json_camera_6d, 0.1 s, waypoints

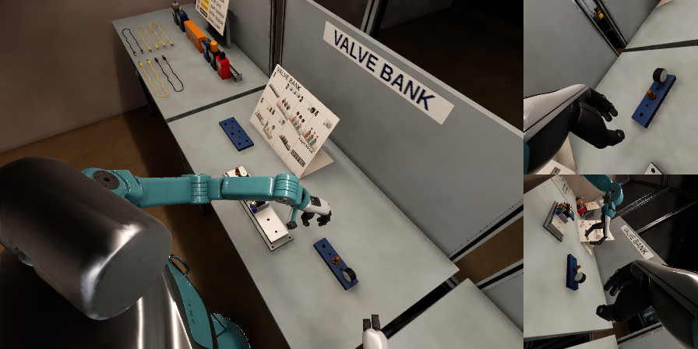R 273 396 711, 34 20 92, 1 -98 20, 30, tips 15 24 125, 24 69 125, 6 69 125. L 169 155 939, -1 61 79, -98 15 -12, 27, tips 15 -26 124, 23 -68 125, 6 -68 125. Base. Camera 977, 0 -61 -79
{"right": {"position": [0.273, 0.396, 0.711], "rotation": [-0.939, 0.061, 0.338, 0.010, -0.979, 0.204], "gripper": 0.030, "thumb": [0.015, 0.024, 0.125], "index": [0.024, 0.069, 0.125], "middle": [0.006, 0.069, 0.125]}, "left": {"position": [0.169, 0.155, 0.939], "rotation": [0.191, 0.779, -0.598, -0.981, 0.146, -0.124], "gripper": 0.027, "thumb": [0.015, -0.026, 0.124], "index": [0.023, -0.068, 0.125], "middle": [0.006, -0.068, 0.125]}, "base": [0.000, 0.000, 0.000]}

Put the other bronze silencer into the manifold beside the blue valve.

{"right": {"position": [0.273, 0.396, 0.711], "rotation": [-0.941, 0.054, 0.333, 0.018, -0.978, 0.209], "gripper": 0.031, "thumb": [0.015, 0.024, 0.124], "index": [0.024, 0.069, 0.126], "middle": [0.006, 0.069, 0.125]}, "left": {"position": [0.221, 0.205, 0.914], "rotation": [0.231, 0.770, -0.594, -0.973, 0.184, -0.140], "gripper": 0.025, "thumb": [0.015, -0.030, 0.124], "index": [0.023, -0.068, 0.125], "middle": [0.006, -0.066, 0.125]}, "base": [0.000, 0.000, 0.000]}
